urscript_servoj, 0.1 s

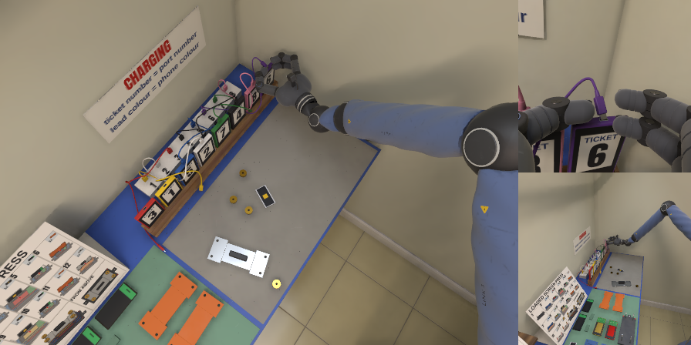R joints 10 120 -88 88 28 -41 -132, 261 -1283 1005, 40 -91 -15, -90 -42 12, 19, tips 0 -22 158, 15 19 160, -15 20 160. Torso joints 595. Base. Camera 427 -610 1880, -8 -35 -94, -98 19 1
servoj([0.1804, 2.1001, -1.5439, 1.5443, 0.4809, -0.7192, -2.2994])
rq_move(223)
set_thumb([0.000, -0.022, 0.158])
set_index([0.015, 0.019, 0.160])
set_middle([-0.015, 0.020, 0.160])
set_torso([0.595])
set_base([0.000, 0.000, 0.0000])

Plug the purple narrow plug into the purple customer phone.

servoj([0.1641, 2.1810, -1.4964, 1.5656, 0.3193, -0.5222, -2.2429])
rq_move(224)
set_thumb([0.000, -0.021, 0.159])
set_index([0.015, 0.020, 0.160])
